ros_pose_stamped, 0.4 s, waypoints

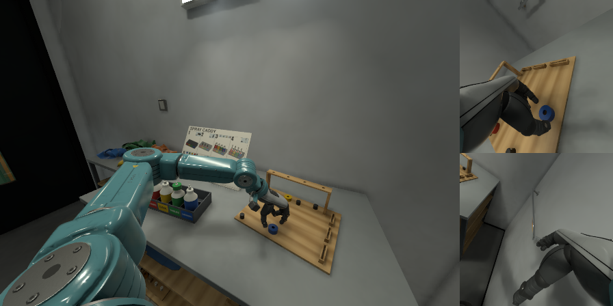R 333 -413 311, 0 0 -100, 100 0 0, 96, tips 15 -12 123, 21 106 124, 4 106 125. L 535 330 44, 0 1 -100, -93 38 0, 28, tips 15 -17 124, 15 -77 125, 6 -44 74. Base. Head 55 21. Camera 178 76 453, 53 77 -35, 82 -57 0
right_pose: {position: {x: 0.3327, y: -0.4129, z: 0.3112}, orientation: {x: 0.707, y: 0.707, z: -0.001, w: 0.001}}
right_gripper: {position: 0.0960}
right_thumb: {thumb_x: 0.0150, thumb_y: -0.0120, thumb_z: 0.1231}
right_index: {index_x: 0.0212, index_y: 0.1057, index_z: 0.1242}
right_middle: {middle_x: 0.0040, middle_y: 0.1062, middle_z: 0.1253}
left_pose: {position: {x: 0.5349, y: 0.3300, z: 0.0440}, orientation: {x: -0.559, y: 0.829, z: 0.001, w: 0.003}}
left_gripper: {position: 0.0282}
left_thumb: {thumb_x: 0.0147, thumb_y: -0.0170, thumb_z: 0.1243}
left_index: {index_x: 0.0149, index_y: -0.0767, index_z: 0.1251}
left_middle: {middle_x: 0.0064, middle_y: -0.0437, middle_z: 0.0740}
base: {forward: 0.0000, left: 0.0000, turn_left: 0.000}
head: {pan: 0.965, tilt: 0.362}

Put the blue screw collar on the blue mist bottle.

right_pose: {position: {x: 0.3328, y: -0.4126, z: 0.3111}, orientation: {x: 0.707, y: 0.707, z: -0.001, w: 0.001}}
right_thumb: {thumb_x: 0.0150, thumb_y: -0.0119, thumb_z: 0.1231}
right_index: {index_x: 0.0212, index_y: 0.1056, index_z: 0.1243}
right_middle: {middle_x: 0.0040, middle_y: 0.1061, middle_z: 0.1253}
left_pose: {position: {x: 0.5348, y: 0.3302, z: 0.0234}, orientation: {x: -0.558, y: 0.830, z: 0.000, w: 0.002}}
left_gripper: {position: 0.0287}
left_thumb: {thumb_x: 0.0149, thumb_y: -0.0168, thumb_z: 0.1243}
left_middle: {middle_x: 0.0065, middle_y: -0.0437, middle_z: 0.0742}
base: {forward: 0.0001, left: -0.0001, turn_left: 0.000}
head: {pan: 0.963, tilt: 0.362}
